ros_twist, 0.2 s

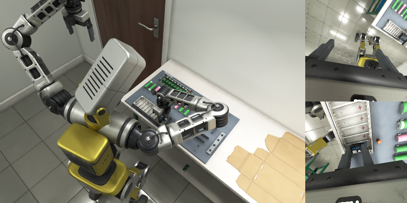R 338 -157 52, 0 0 -100, 96 -27 0, 27. L 343 282 448, 0 0 -100, 0 -100 0, 110. Base. Camera -281 -384 1076, 54 25 -80, 44 -90 2

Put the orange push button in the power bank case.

right_twist: {linear: {x: 0.101, y: -0.033, z: 0.056}, angular: {x: 0.00, y: 0.00, z: 0.00}}
right_gripper: {position: 0.023}
left_twist: {linear: {x: 0.000, y: 0.000, z: 0.000}, angular: {x: 0.00, y: 0.00, z: 0.00}}
left_gripper: {position: 0.110}
cmd_vel: {linear: {x: 0.000, y: 0.000}, angular: {z: 0.00}}
